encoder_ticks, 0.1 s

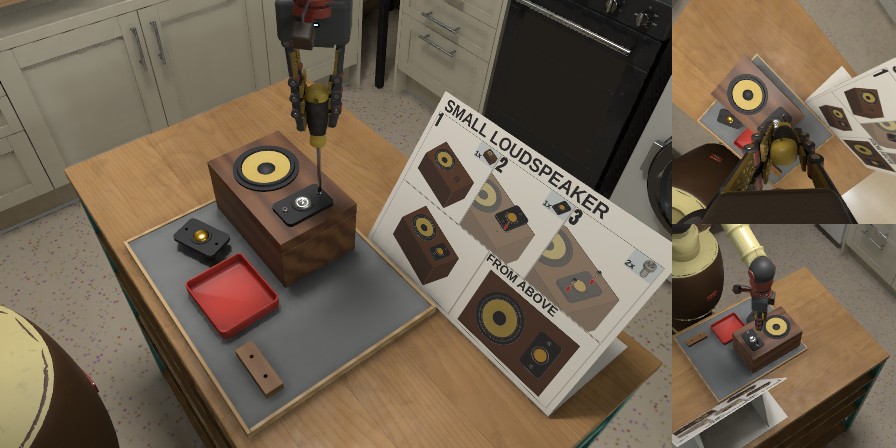R joints 15 13 21 77 0 69 -49, 625 -152 299, 0 0 -100, 56 -83 0, 30. Torso joints 255. Camera 120 -608 803, 52 43 -74, 64 -77 0
2213,2196,2281,2929,2051,2832,1492,30,255

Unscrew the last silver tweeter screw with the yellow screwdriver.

2212,2195,2283,2931,2050,2830,1151,21,255
